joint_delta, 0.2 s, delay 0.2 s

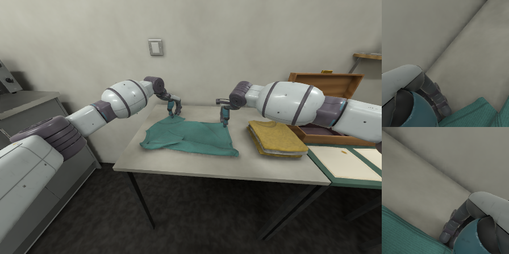R joints 124 40 -92 87 59 -63 55, 929 -165 22, 0 0 -100, 100 2 0, 28, tips 22 34 153, 30 82 155, 6 82 154. L joints 113 29 -69 61 75 -60 -4, 1013 152 23, 0 0 -100, -85 53 -1, 29, tips 22 -33 153, 30 -82 155, 6 -83 154. Torso joints 279. Base. Head 3 35. Camera 266 5 445, 82 4 -57, 5 -100 0

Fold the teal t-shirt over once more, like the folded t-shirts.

R497499499498498502500499t500500500i500500500m500501500 L497498501495499503497500t500500500i500500500m500500500
